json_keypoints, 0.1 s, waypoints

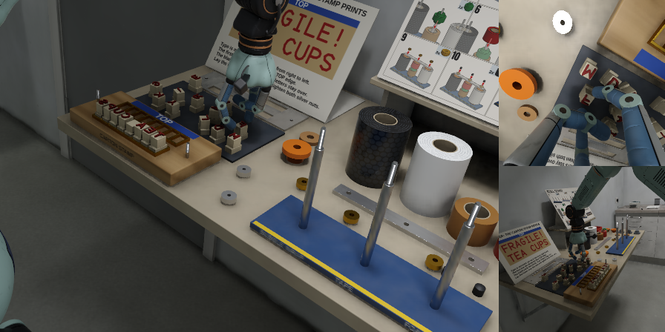R 516 -98 49, 0 -1 -100, 3 100 -1, 38, tips 0 28 102, 23 13 147, -23 13 147. Base. Camera -232 -695 589, 66 50 -56, 66 -74 11
{"arm": {"points": [516.9, -97.6, 168.9, 515.6, -127.5, 49.1, 517.3, -69.1, 48.7], "thumb": [0.0, 28.4, 102.3], "index": [22.8, 13.5, 147.0], "middle": [-23.3, 13.2, 146.9]}, "base": [0.0, 0.0, 0.000]}

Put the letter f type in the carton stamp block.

{"arm": {"points": [515.9, -99.0, 162.8, 515.5, -127.9, 42.6, 517.5, -68.7, 43.0], "index": [23.5, 13.9, 147.1], "middle": [-22.9, 13.8, 146.8]}, "base": [-0.7, 0.3, 0.000]}
